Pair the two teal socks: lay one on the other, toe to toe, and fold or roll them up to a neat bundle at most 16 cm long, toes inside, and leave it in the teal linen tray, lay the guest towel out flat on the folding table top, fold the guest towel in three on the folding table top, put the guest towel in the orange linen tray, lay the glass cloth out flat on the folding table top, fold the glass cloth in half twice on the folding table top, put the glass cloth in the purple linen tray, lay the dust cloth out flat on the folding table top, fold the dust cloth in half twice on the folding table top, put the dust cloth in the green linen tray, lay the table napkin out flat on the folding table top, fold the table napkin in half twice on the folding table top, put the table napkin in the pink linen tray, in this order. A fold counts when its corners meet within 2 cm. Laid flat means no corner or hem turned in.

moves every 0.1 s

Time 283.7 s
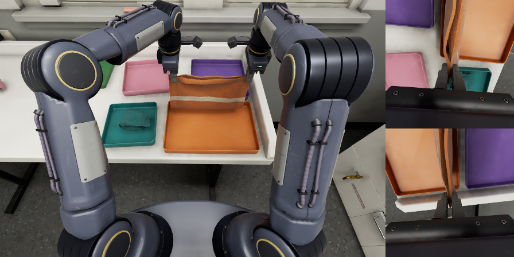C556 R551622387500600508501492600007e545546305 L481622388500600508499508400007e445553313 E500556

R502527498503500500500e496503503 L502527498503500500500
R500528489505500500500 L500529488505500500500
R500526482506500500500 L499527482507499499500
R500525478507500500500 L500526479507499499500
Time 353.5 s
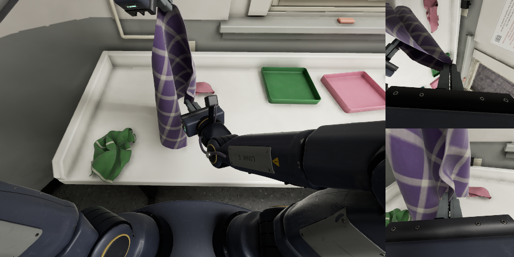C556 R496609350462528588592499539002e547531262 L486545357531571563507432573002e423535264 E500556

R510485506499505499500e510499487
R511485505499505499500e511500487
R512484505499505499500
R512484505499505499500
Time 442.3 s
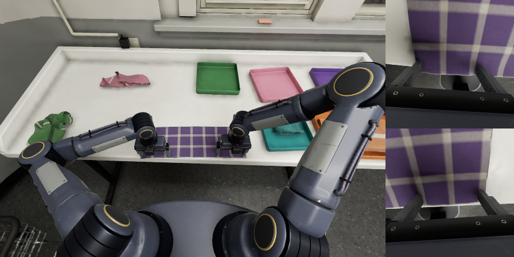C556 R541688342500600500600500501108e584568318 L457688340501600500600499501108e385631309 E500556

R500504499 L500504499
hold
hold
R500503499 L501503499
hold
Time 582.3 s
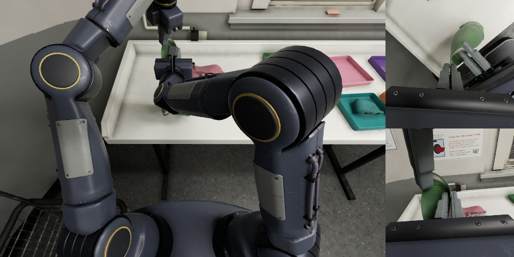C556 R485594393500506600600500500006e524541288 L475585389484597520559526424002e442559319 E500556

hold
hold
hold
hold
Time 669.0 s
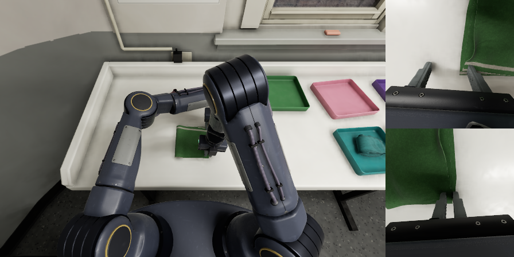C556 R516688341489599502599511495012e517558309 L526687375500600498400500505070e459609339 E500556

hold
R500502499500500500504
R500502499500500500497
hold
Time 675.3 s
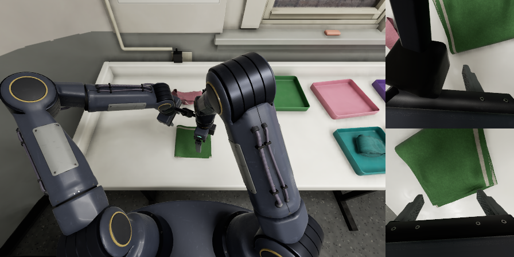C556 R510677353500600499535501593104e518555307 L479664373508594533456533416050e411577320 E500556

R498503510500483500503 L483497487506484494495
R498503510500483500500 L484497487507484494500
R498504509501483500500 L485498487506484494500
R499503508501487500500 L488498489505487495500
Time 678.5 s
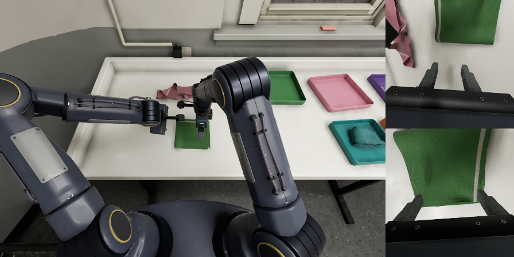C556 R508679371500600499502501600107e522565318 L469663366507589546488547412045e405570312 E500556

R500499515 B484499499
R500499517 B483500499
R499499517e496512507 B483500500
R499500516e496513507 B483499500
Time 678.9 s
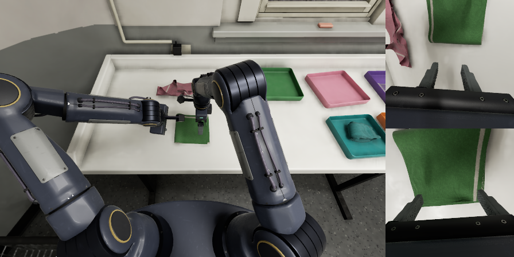C556 R508679378500600499503501600107e522569321 L469663366507588546488547412045e405570312 E500556

R499500517 B482499500
R501499516 B482499500
R499499517 B482499500
R499499516 B483499499
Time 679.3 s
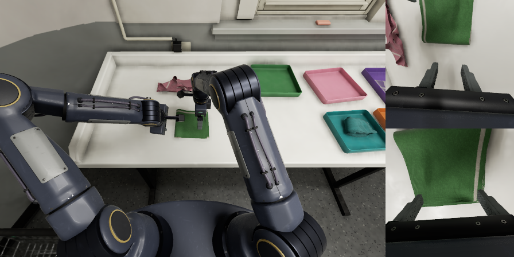C556 R507679386500600499502501600107e522574325 L469663366507588546488547412045e405570312 E500556

R500500517 B483499499
R500499517 B483499500
R500499516 B483499500
R499499514 B484499500
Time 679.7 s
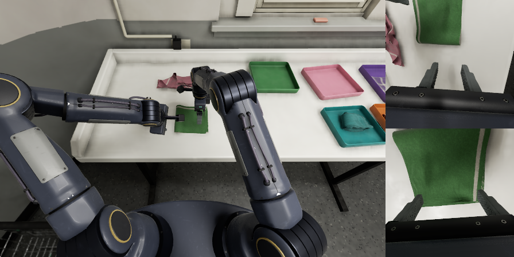C556 R507679393500600499502501600107e522580328 L469663366507588546488547412045e405570312 E500556

R500500514 B484500500
R500500514 B485500500
R499499514 B486499499
R500499512 B487499499
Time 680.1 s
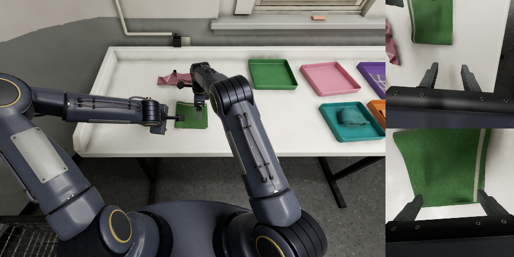C556 R506679398500600499502501600107e523586330 L470663366507588546488547412045e405570311 E500556

R501499511 B488499500
R500500509 B489500500
R499499508 B491500500
R500500507 B492500500
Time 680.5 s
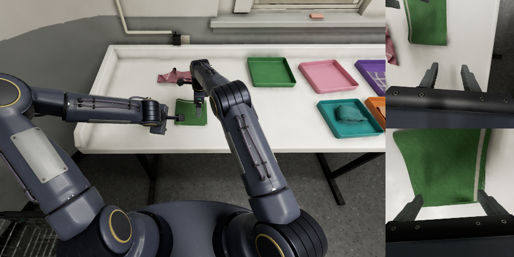C556 R506679403500600499502501600107e524592333 L469663366507588546488547412045e405570312 E500556

R500499507 B493499500
R501500505 B493499500
R501499504 B495500500
B496500500
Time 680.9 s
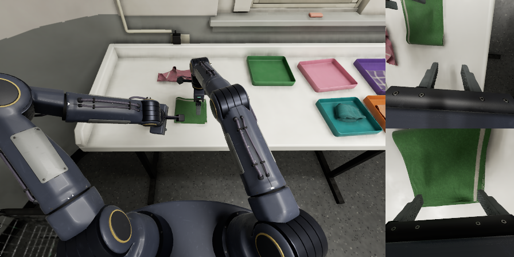C556 R506679406500600499502501600107e524596334 L469663366507589546488547412045e404570311 E500556

R500499501
hold
hold
hold
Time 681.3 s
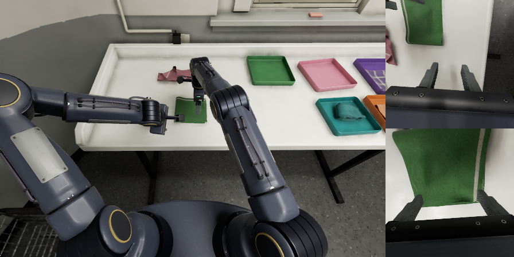C556 R506680407500600499502501600107e524597334 L469663366507589546488547412045e405570312 E500556

hold
L500499498
R501500498 L498499495502501500500
R501501497 L495499490505501499500
R501502496 L493500485508502499500
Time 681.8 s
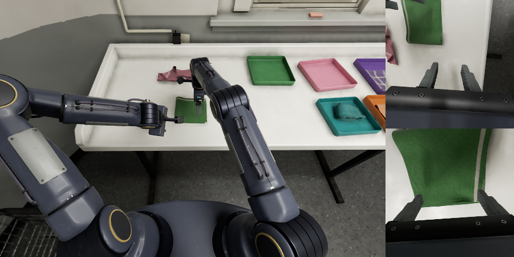C556 R506680406500600499502501600107e524597334 L468663364507587549487549414045e403570310 E500556

R500504496501499500500 L492502480509503499500
R500506496 L492504479509503498500
R500506497 L492505479510503498500
R501507498500499500500 L494506479510503498500
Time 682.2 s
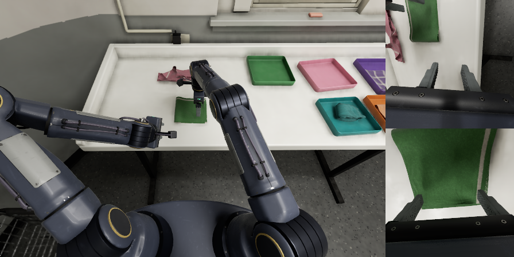C556 R506682405500600500502500600107e524596334 L465665356511579560485561422045e397571306 E500556

R501507498 L496506479509503498500
R501507498 L496507479509503498500
R501507498 L496508479509503498500
R501506499 L498507483508503498500
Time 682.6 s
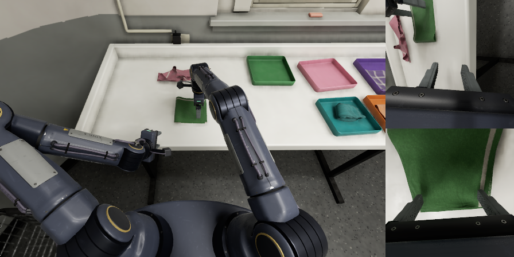C556 R506685405500600500501500600107e524598334 L463668348517571569484571431045e389581305 E500556

R501504499 L500504488505502499500
L501501494503501500500
hold
L501500499
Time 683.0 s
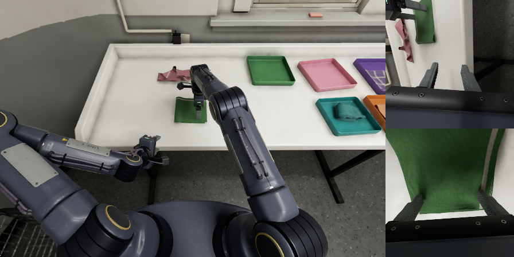C556 R506687405500600500501500600107e524599335 L463669345519567572483574435045e386587305 E500556

hold
hold
R501500499
R501502499
R501503498
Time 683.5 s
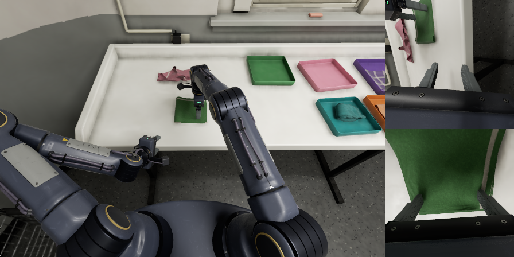C556 R506687405500600500501500600107e524599335 L463669345519567572483574435045e386587305 E500556

R501502498
R501502499
R501502499500500500497
R501503499500500500496
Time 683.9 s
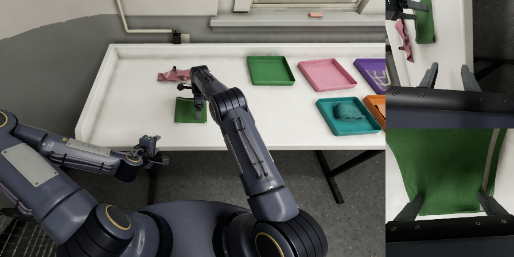C556 R506688405500600500501500600107e524600335 L463669345519567572483574435045e386587305 E500556

R501503498500500500509
R501502498
R501502498
hold
hold
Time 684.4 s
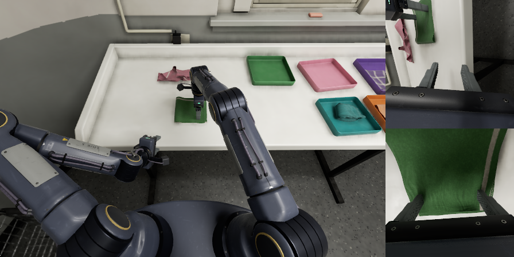C556 R506688405500600500501500600106e524600335 L463669345519567572483574435045e386587305 E500556

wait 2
R501502497499501500500
R500502494499504501500
R500502490499508501500
R500502487499510500500
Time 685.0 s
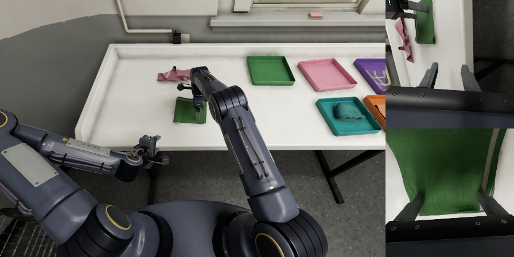C556 R505688404499600500508500600106e524597334 L463669345519567572483574435045e386587305 E500556

R500502486499511500500
R500502485499513500500
R500502484499514500500
R499502483499515500500
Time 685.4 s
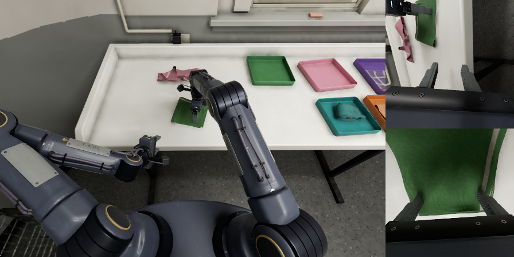C556 R505688398500600500526500597106e522592332 L463669345519567572483574435045e386587305 E500556

R499502482499516500500
R499502481499517500500
R499502481499517500500
R499502480499518500500
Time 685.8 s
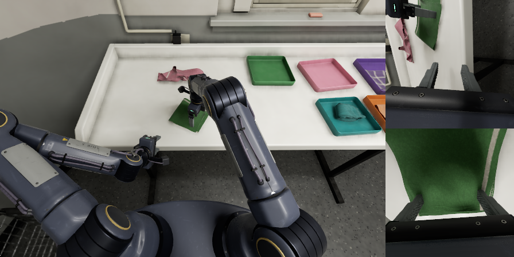C556 R504688392500600500547500588106e519586329 L463669345519567572483574435045e387587305 E500556

R499502480499519501500
R498502479499520501500
R499502478499520500500
R499502478499520500500
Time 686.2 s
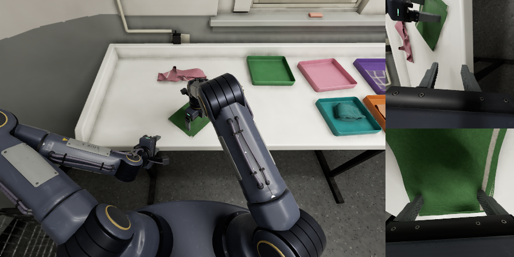C556 R503688385500600501567500574106e516580325 L463669345519567572483574435045e386587305 E500556

R499502478499520500500
R499502478499520501500
R498502478499520501500
R498502478499520500500
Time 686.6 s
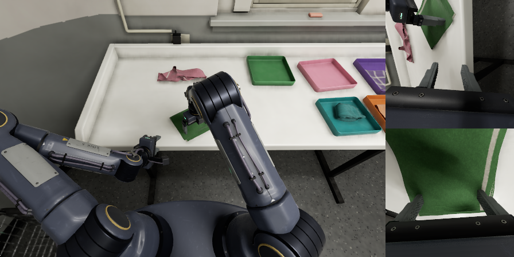C556 R502688377499600501587500550106e512576321 L463669345519567572483574435045e387587305 E500556

R499502478499520500500
R499502479499520501500
R499502480499519501500
R499502481500518501500
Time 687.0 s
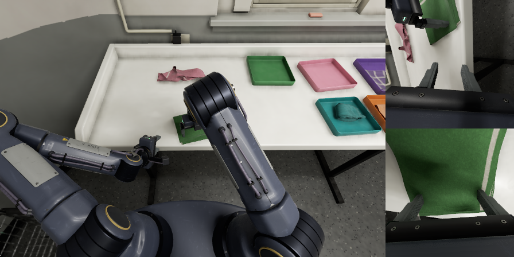C556 R502688370500600501596500528106e508572316 L463669345519567572483574435045e387587305 E500556

R498502481500517500500
R499502481499517501500
R499502483499514501500
R499502484499510501500
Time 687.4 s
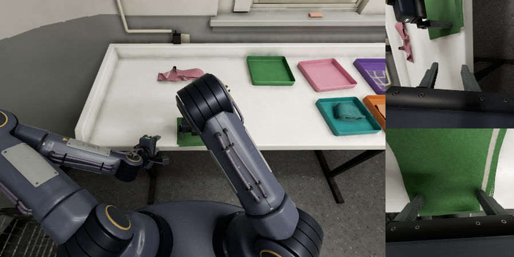C556 R501688363500600501600500505106e505570312 L463669345519567572483574435045e387587305 E500556

R499502485500506501500
R499502486
R500502487
R500502489
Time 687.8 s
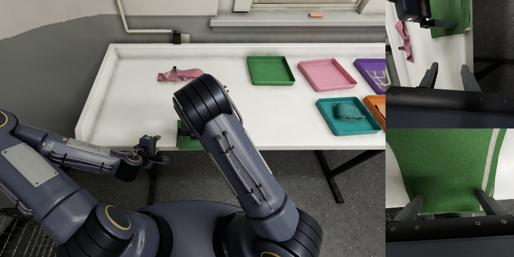C556 R500688358500600501600500501106e504568309 L463669345519567572483574435045e387587305 E500556

R500502492
R500502495
hold
hold
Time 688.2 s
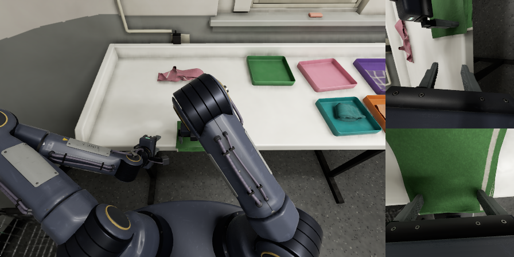C556 R500688357500600501600500501106e504567309 L463669345519567572483574435045e387587305 E500556

R500493498
R500484498499499501494
R503479499501493500500
R506479499502487499492
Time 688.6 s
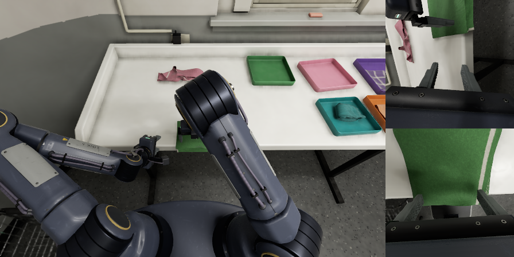C556 R501682357500600502600500508106e505564306 L463669345519567572483574435045e387587305 E500556

R509482500502484499500
R512484501502482500492
R514486502503482500500
R515488501503482499492
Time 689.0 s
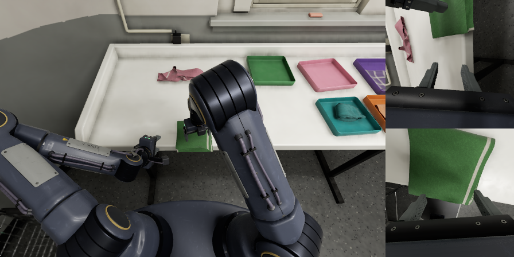C556 R505676357500600505595499532086e511558305 L463669345519567572483574435045e387587305 E500556

R513491501503482499500
R511494500503483499492
R510495500504483498500
R508496499505484496494
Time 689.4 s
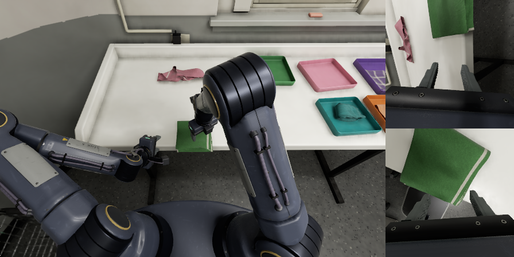C556 R509674358500600509585495552077e517554304 L463669345519567572483574435045e386587305 E500556

R506496499506483496500
R506497499506484496495
R506497499506484496500
R506497499506484496496
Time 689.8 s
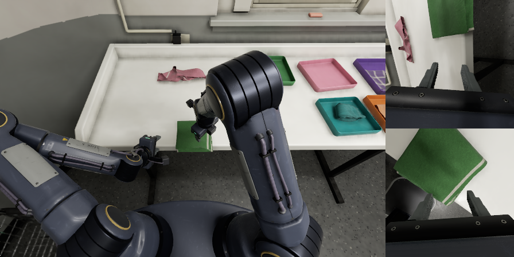C556 R512672358503598519568484572062e518551302 L463669345519567572483574435045e386587305 E500556

R505497499506483496500
R505498499506484496495
R504498499506484496500
R504498499506484496495
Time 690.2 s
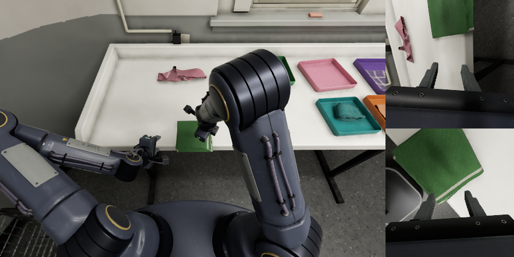C556 R513672358503596527551475583057e519550300 L463669345519567572483574435045e387587305 E500556

R503498499507484497500
R503499499506484497500
R502499499505487497500
R501499500503491498500
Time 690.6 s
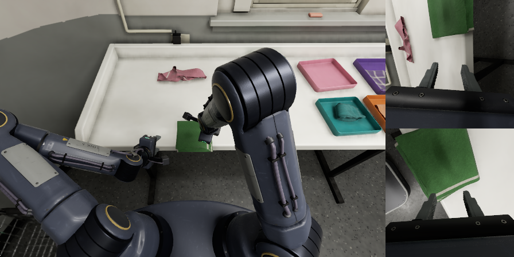C556 R514671358500594535530466589052e520548299 L463669345519567572483574435045e386587305 E500556

R501499499502496499500
R501499499501499500503
hold
R501500499500500500500
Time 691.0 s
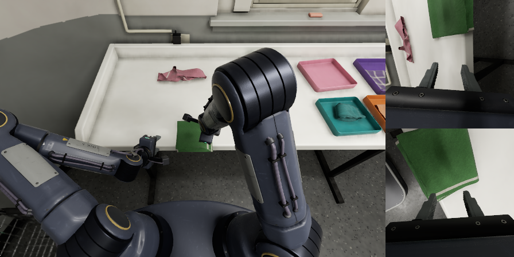C556 R514671358500593537526465590052e520548299 L463669345519567572483574435045e386587305 E500556

hold
R501500499500500500496
hold
hold
R501499499500500500505 B495499500
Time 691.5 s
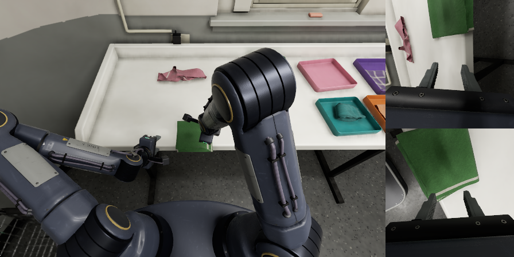C556 R514671358500593537526465590050e520548299 L463669345519567572483574435045e386587305 E500556

B483497501
B469494501
B461492501
B464493501
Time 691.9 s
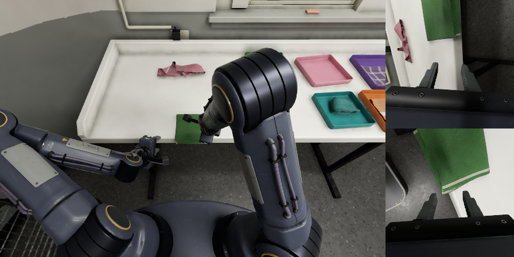C556 R514671358500593537526464590050e519548301 L463669345519567572483574435045e386587307 E500556

B479496501
hold
hold
hold
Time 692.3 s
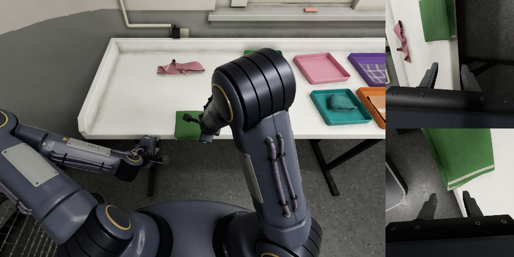C556 R514672358500593536526465590050e520548298 L463669345519567572483574435045e387587304 E500556

hold
hold
hold
hold
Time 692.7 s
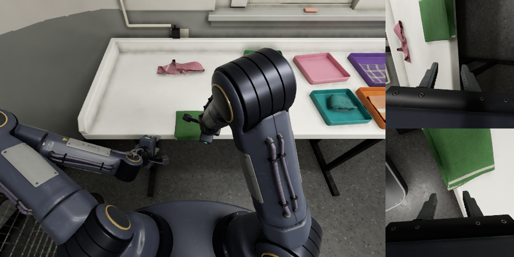C556 R514671358500593537526465590050e520548299 L463669345519567572483574435045e386587305 E500556

hold
L501500498
L501502496499501501500
L501506494496502502500
L501510490494504504500e502498501
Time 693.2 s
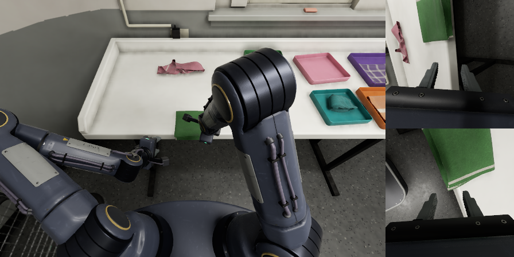C556 R514671358500593537526465590050e520548299 L463670344519569570481572433045e387587305 E500556

L502514486491505505500e502499501
L502517480488507505500e502498502
L503519477486509506500e504496503
L504521472485510506500e505495504
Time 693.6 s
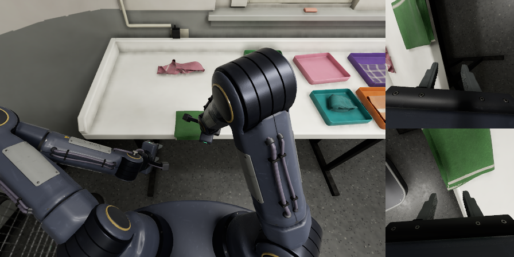C556 R514671358500593537526465590050e520548299 L463676338519579559472562427045e388586306 E500556

L506521468483511504500e506496504
L507518464482512503500e506493503
L509515462481514501500e506493504
L512513461481514499500e507493505
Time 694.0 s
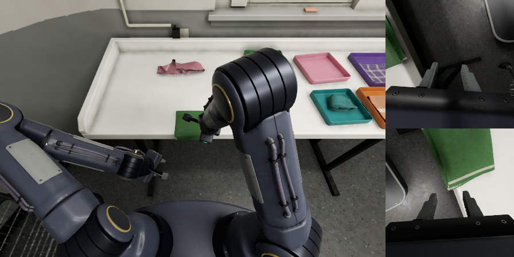C556 R514671358500593537526465590050e520548299 L466685323523592531454539420045e390584308 E500556

L515508461481513496500e508492505
L518503463482512493500e508492504
L522497467484511490500e509491504
L525493473487509487500e509492504
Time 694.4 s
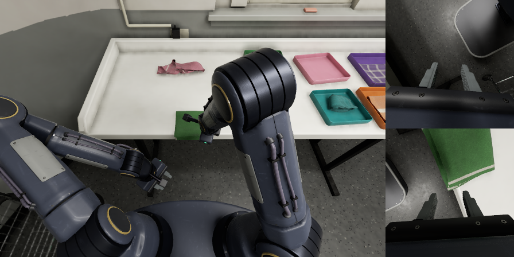C556 R514671358500593537526465590050e520548299 L472687310533594505443524421045e393581309 E500556

L527489480489506486500e509492504
L528486489493503485500e509493504
L528485497497501484500e509493504
L528485506500498484500e509494504
